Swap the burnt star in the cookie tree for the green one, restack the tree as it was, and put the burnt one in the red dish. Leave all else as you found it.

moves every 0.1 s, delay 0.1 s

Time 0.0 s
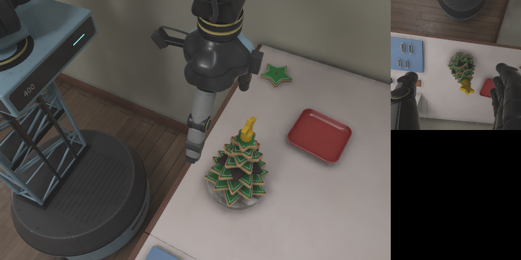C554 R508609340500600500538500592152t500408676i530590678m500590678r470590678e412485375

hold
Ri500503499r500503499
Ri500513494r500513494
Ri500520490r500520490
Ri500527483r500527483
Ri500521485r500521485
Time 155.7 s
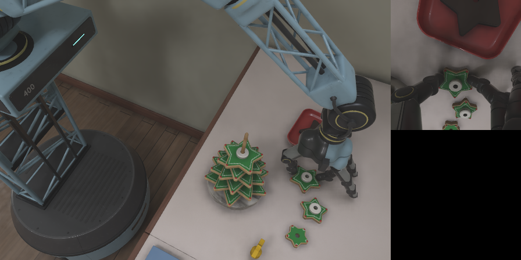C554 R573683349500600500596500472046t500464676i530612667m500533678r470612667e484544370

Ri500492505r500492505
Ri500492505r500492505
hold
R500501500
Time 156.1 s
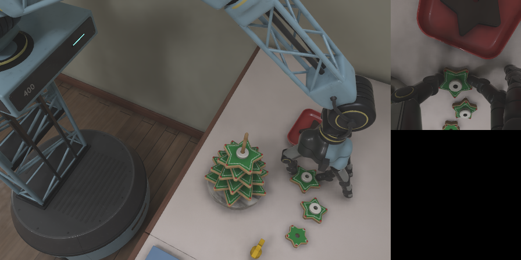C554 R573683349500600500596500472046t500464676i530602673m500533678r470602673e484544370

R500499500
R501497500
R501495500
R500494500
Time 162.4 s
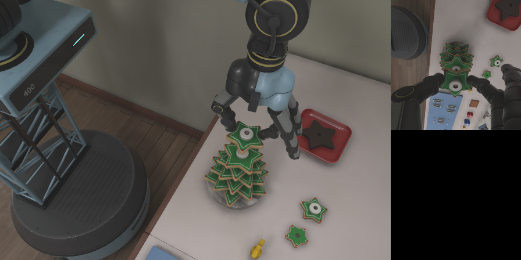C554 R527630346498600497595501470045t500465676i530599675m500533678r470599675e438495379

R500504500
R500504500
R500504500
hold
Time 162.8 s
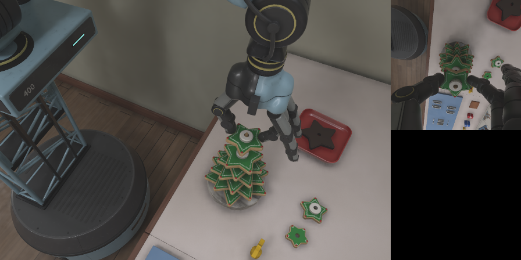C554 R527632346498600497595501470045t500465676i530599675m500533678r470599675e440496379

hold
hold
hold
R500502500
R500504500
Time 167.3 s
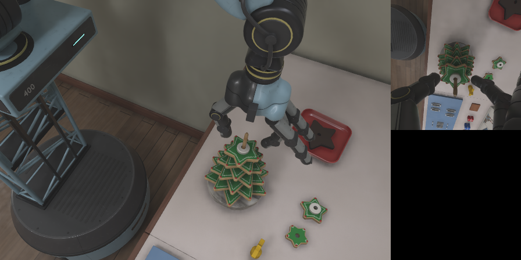C554 R527634346498600497595501470063t500456676i530625657m500542678r470624657e440496378

R514462493
R525474486
R536488481501500500500
R542498477
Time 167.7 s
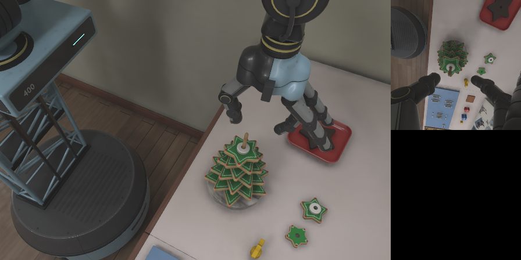C554 R533620343498600497595501470063t500456676i530625657m500542678r470624657e438495378

R543500476
R541501476500501499500
R541504476t500501500
R540512477m500499500
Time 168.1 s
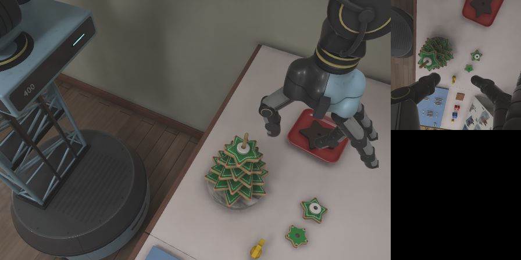C554 R550619334498600498595501469063t500456676i530625657m500542678r470624657e451506371

R538519480501500499500
R533528483t500503499i500499501m500495499r500499501
R527535485500501498500t500501500i500500499m500499500r500501500
R519542489500501498500t500503500i500499500m500497500r500499501
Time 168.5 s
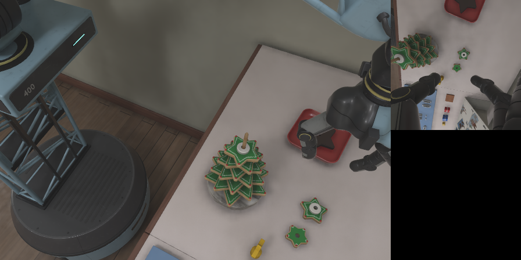C554 R566626325498600499595502469061t500457676i530624657m500541678r470624657e465521365

R513545493t500501500i500501499m500500501r500501500
R507548496i500505496
R503548498i500505496
R500548500
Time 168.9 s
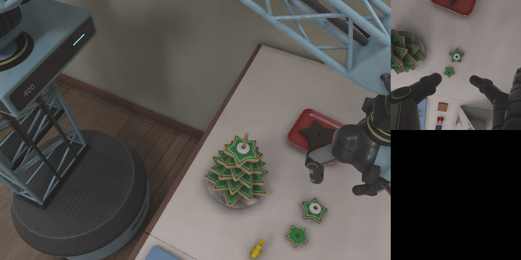C554 R573645321499600500595501468058t500458676i530622660m500540678r470624657e473533361

R499546500
R499543500500500499500
R500537500
R500529500
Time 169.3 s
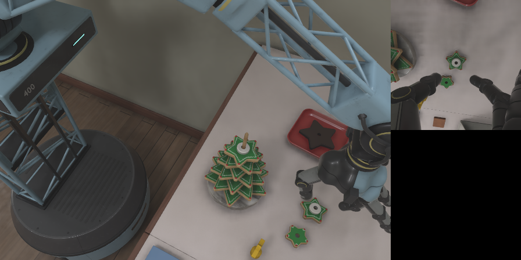C554 R573664321499600500595501468058t500458676i530623658m500540678r470625657e478541358

R500523500i500502498
R500516500
R500510500
hold
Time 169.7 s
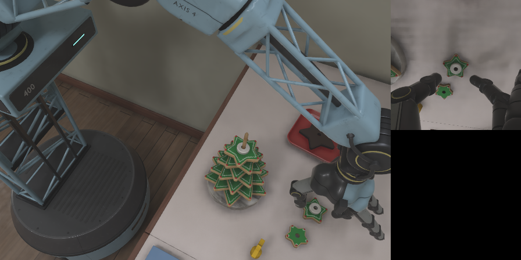C554 R573675321500600500595500468058t500458676i530623659m500540678r470625657e480546357

R499501500
hold
hold
R500501500i500502498m500499500
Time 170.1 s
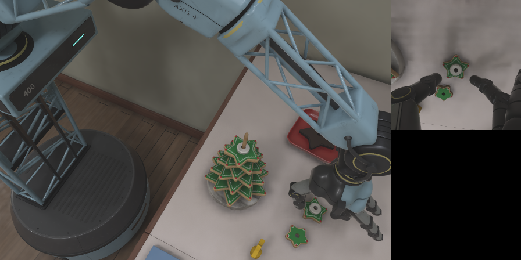C554 R573676321500600500595500468058t500458676i530623659m500540678r470625657e480547357

R500502500t500502500m500498500
R500504500i500501499m500496499r500499501
R500506500t500505499i500498501m500492498r500493506
R500506501t500502500i500503497m500498500r500501500
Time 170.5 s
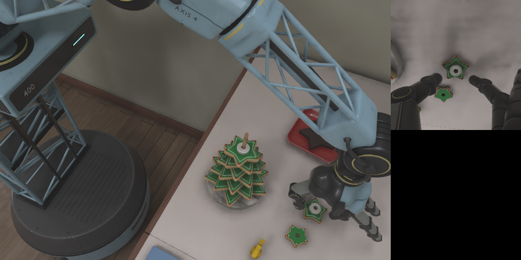C554 R573677321500600500595500468054t500460676i530622660m500537678r470624657e481547357

R500506501t500503500i500503497m500497500r500500499
R500506500t500501500i500506494m500501501r500504497
R500506500i500503497
R500506500
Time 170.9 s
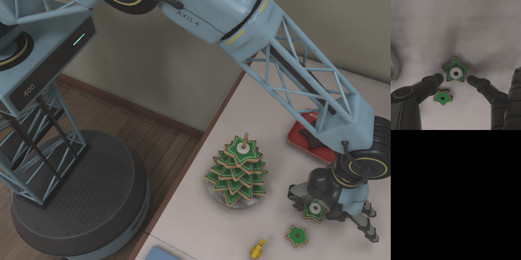C554 R573680321500600500595500468048t500462676i530619662m500534678r470625657e481549357

R500506501i500503497m500501500
R500505500i500506494
R500504500
R499503500
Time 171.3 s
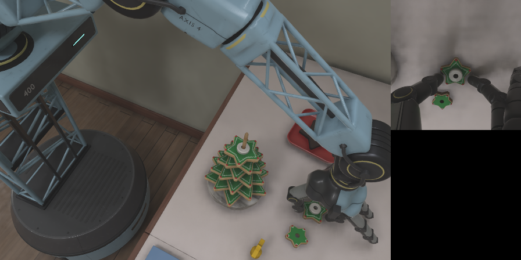C554 R573682322500600500595500468049t500462676i530618663m500535678r470625657e482550357

R499503500
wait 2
Rt500503500m500497500
Rt500506500m500494500
Rt500510500m500490500
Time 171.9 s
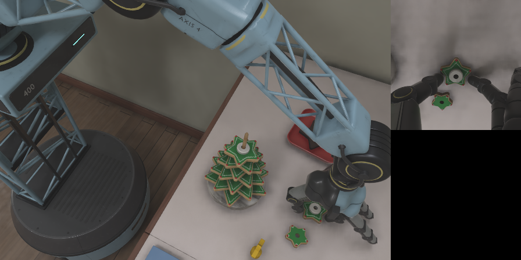C554 R573683322500600500595500468049t500463675i530619662m500535678r470625657e482550357

Rt500502500i500505495m500497500r500499501
Rt500505499i500502498m500493498r500495504
Ri500497502m500492498r500492507
Rt500506499i500494504m500491498r500493506
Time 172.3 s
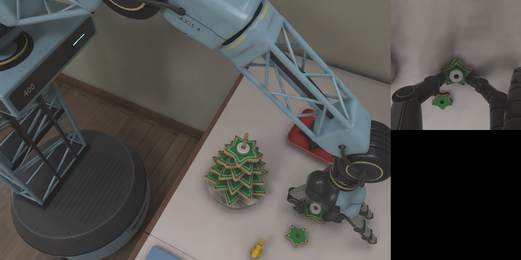C554 R573683322500600500595500468040t500467676i530618663m500530678r470623658e482550357

Ri500495504r500492506
Ri500498501r500492506
Rr500492506
Ri500499500r500492505
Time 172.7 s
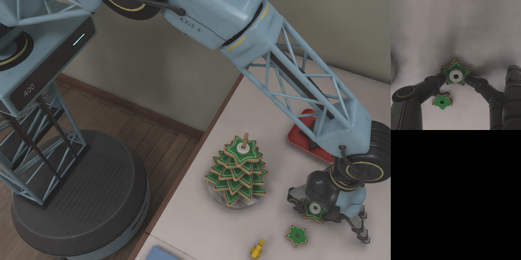C554 R573683322500600500595500468039t500467676i530609670m500529678r470613666e482551357

Ri500495503r500495503
Ri500493504
Ri500493504r500496502
Rr500495503
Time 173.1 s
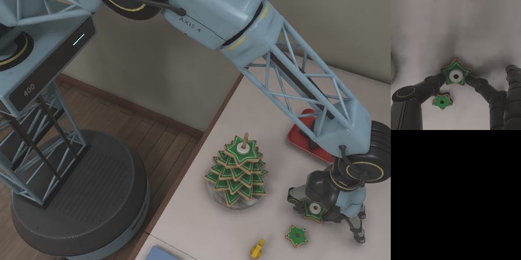C554 R573683322500600500595500468039t500467676i530605672m500529678r470606671e482551357

Ri500496502r500495503
Rr500496502
R500501500
R500500500i500498501
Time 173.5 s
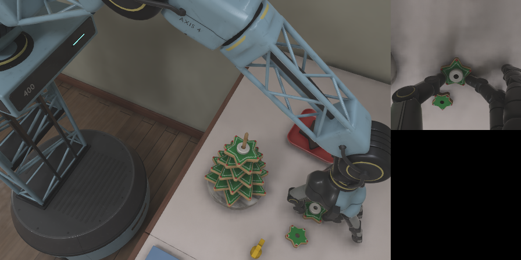C554 R573683322500600500595500468039t500467676i530599675m500529678r470600675e482551357

R501498500i500498501r500498501
R501496500
R500494500
R500493500
R500494500
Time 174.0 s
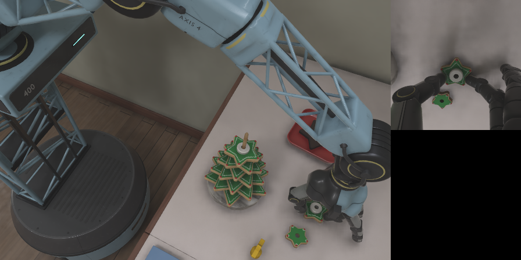C554 R573681322500600500595500468038t500468676i530597676m500529678r470598675e482550357

R500496500
hold
hold
hold
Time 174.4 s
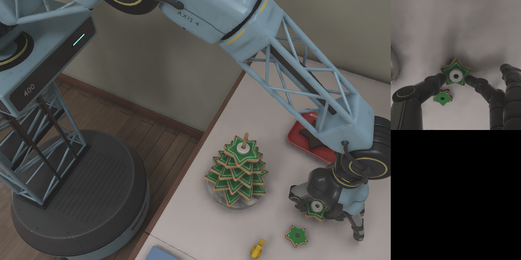C554 R573680322500600500595500468038t500468676i530597676m500529678r470598675e482549357

R500497500
R500494500
R500493500
R500492500
R500489500
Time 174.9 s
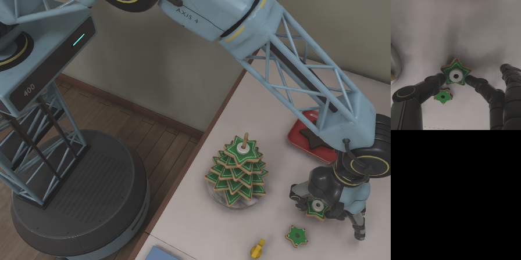C554 R573678322500600500595500468038t500468676i530597676m500529678r470598675e481548357

R499485500
R499481500
R499476500
R500468501
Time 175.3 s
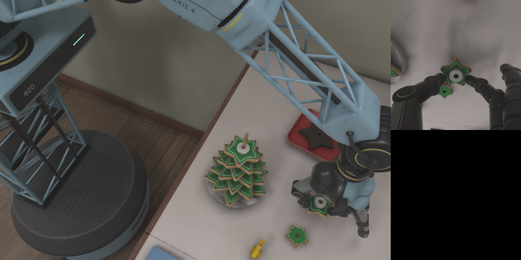C554 R573672322500600500595500468038t500468676i530597676m500529678r470598675e479544358

R500462501
R500457501
R500454500
R499451500501500500500
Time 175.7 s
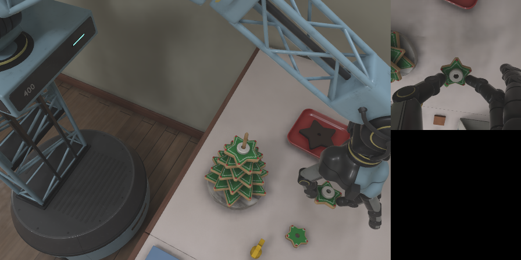C554 R573657322500600499595500468038t500468676i530597676m500529678r470598675e476537360

R497451501
R493452503
R487454506501499501500
R478459508
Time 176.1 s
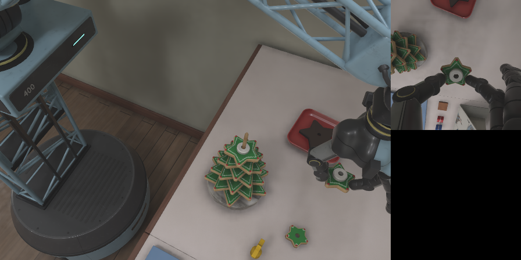C554 R571636322501600500595499468038t500468676i530597676m500529678r470598675e470527362

R470464510501499500500
R463473514
R458482516
R455491518501500501500
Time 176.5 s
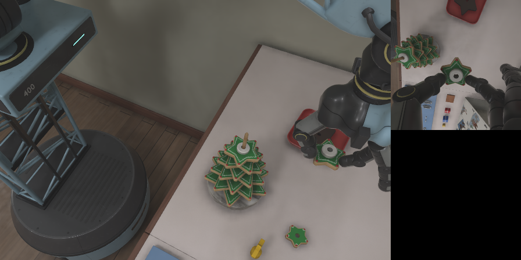C554 R560621327501600501595499470038t500468676i530597676m500529678r470598675e458513366

R455495518
R456498517501500501500
R459500515
R465500513
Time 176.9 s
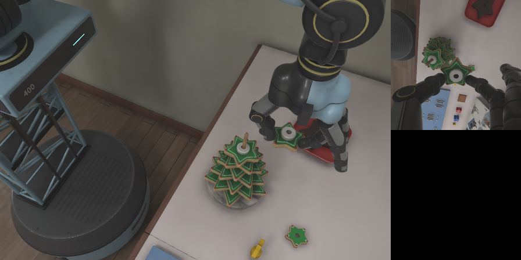C554 R541619334501600502595499470038t500468676i530597676m500529678r470598675e443500372

R470501511
R478505509501499501500
R485509506
R492509503
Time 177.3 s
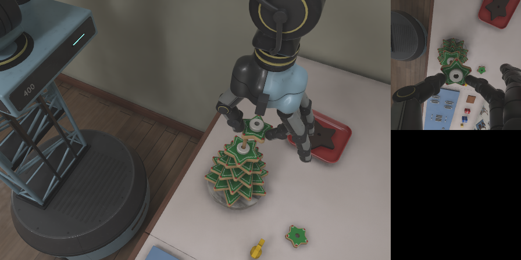C554 R528620339501600502595500470038t500468676i530597676m500529678r470598675e434494375

R497507502
R499504501
hold
hold
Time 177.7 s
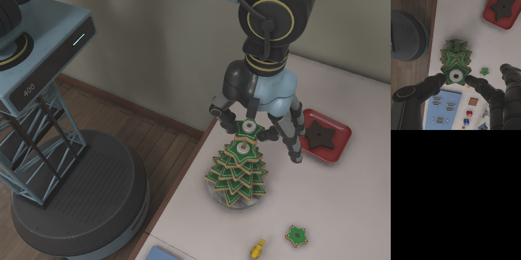C554 R526623340500600503596501471038t500468676i530597676m500529678r470598675e434494375

hold
hold
R500500500501501500500
R499501500502501500500
R499503500
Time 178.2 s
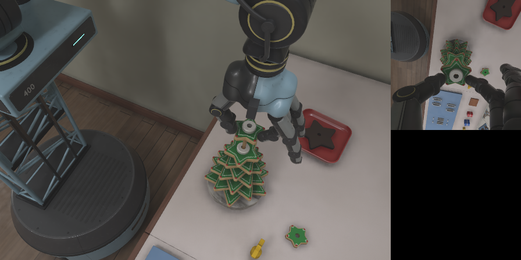C554 R526623340500600503595501470038t500468676i530597676m500529678r470598675e434494375

R500505500
R500505500
R500505500
R500505500
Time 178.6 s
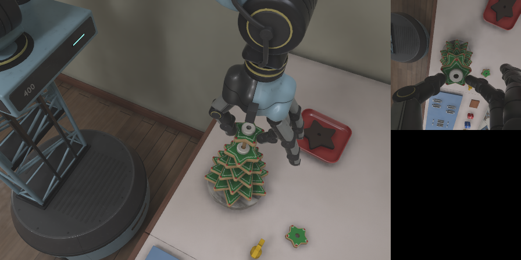C554 R526625340500600504595501470038t500468676i530597676m500529678r470598675e435494374

R500505500
R500506500
R500505500
R500505500
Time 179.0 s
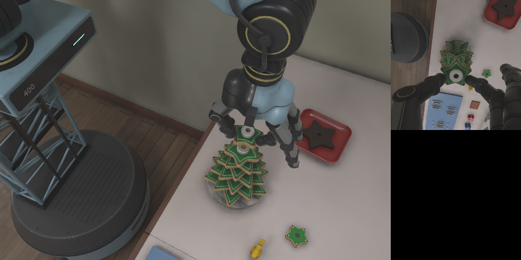C554 R526627340500600504595501470038t500468676i530597676m500529678r470598675e436495374

R500505500
R500505500
R500505500
R500505500
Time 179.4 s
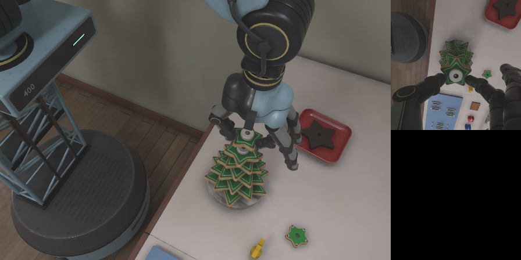C554 R526629340500600504595501470038t500468676i530597676m500529678r470598675e437496373

R500505500
R500505500
R500505500
hold
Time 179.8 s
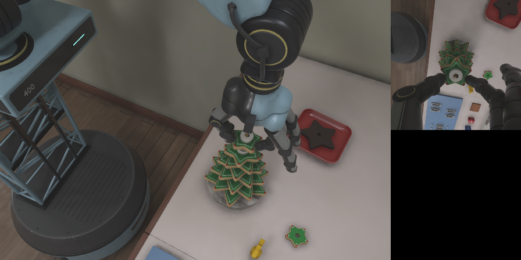C554 R526632340500600504595501470038t500468676i530597676m500529678r470598675e438496373

hold
hold
R499502500
R498504501
R498506501
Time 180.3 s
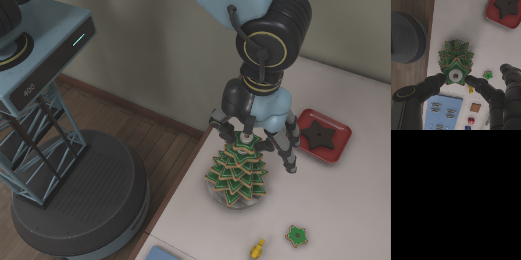C554 R526632340500600504595501470038t500468676i530597676m500529678r470598675e438497373

R499507500
R500507500
R501506500
R500504500
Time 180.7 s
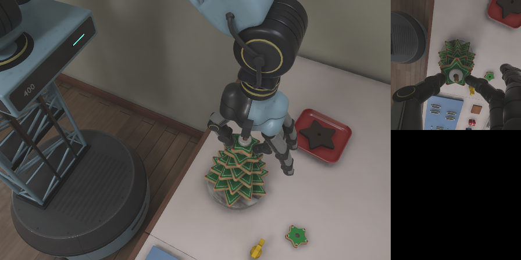C554 R525635340500600504595501470038t500468676i530597676m500529678r470598675e439497372

R500503500
R500503500
R500503500
hold
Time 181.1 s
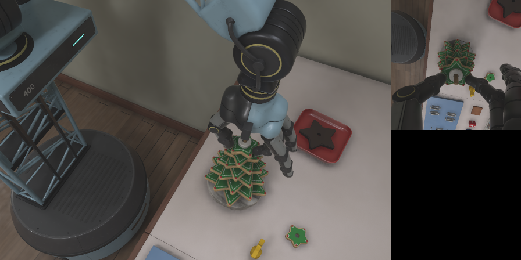C554 R525637340500600504595501470038t500468676i530597676m500529678r470598675e440498372

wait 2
Rt500503499m500497499
Rt500501500m500499500
Rt500499500m500501500
hold
Rt500498500m500501500
Rm500501500
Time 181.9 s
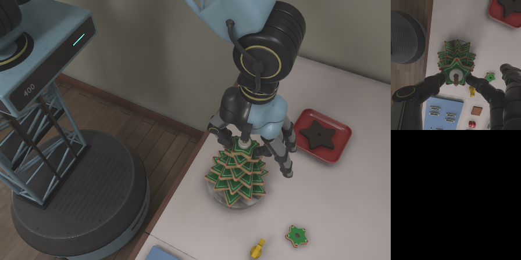C554 R525638340500600504595501470042t500466676i530597676m500531678r470598675e440498372

Rt500494500i500502499m500505500r500502499
Rt500492500i500514492m500508500r500514492
Ri500517490r500516490
Rt500496500i500516490r500515490
Ri500513490r500513490
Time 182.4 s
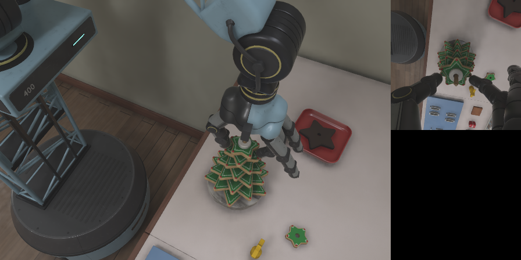C554 R525638340500600504595501470056t500459676i530611668m500539678r470611668e440498372

Ri500509492r500511491
Ri500505496
Rr500504496
Ri500505496
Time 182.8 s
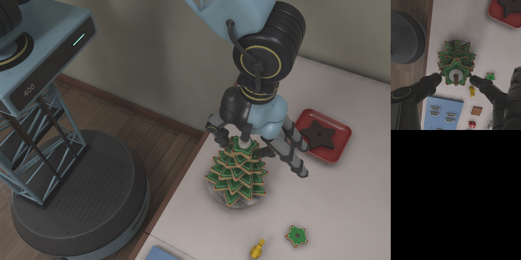C554 R525638340500600504595501470057t500459676i530619662m500539678r470623658e440498372

Ri500505496
hold
R500498500r500501500
R500495500i500502498
R500489500
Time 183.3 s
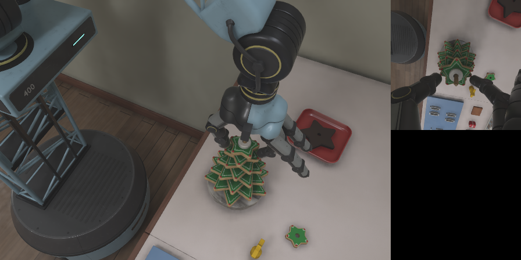C554 R525637340500600504595501470057t500458676i530623659m500539678r470625656e440498372

R500483500i500503497
R500476499
R501470498
R508468493
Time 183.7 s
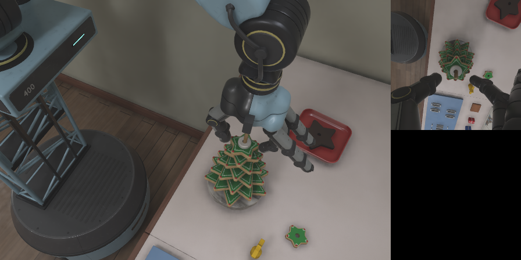C554 R525631340500600504595501470057t500458676i530622659m500539678r470625657e437496373

R519473484
R529483476
R535494471
R537500469
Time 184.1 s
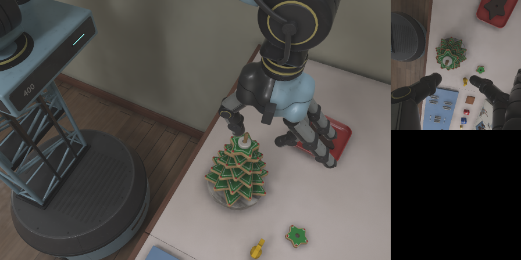C554 R532619334500600504595501470058t500458676i530622659m500539678r470625657e438497372

R538503468499499500500
R538507469498499500500t500501500m500499500
R536513471
R532523475498500499500t500502500i500502498m500498500
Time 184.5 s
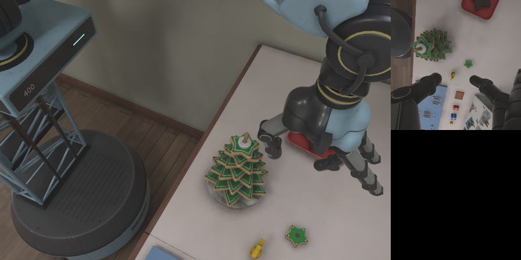C554 R548620321499600504596502470057t500458676i530622659m500539678r470625657e451508364

R526532478498500499500t500501500i500504497m500499500
R520539484498499499500t500502500i500502498m500498500
R514545489498499499500t500501500i500502498m500499500
R508548494t500502500m500497500
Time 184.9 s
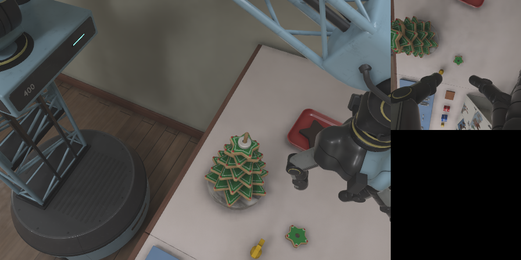C554 R560632312499600502596502471055t500460676i530624658m500538678r470625657e463522357

R504549497498500499500t500501500m500499500e511519491
R501548498e510518492
R499548500
R499545501
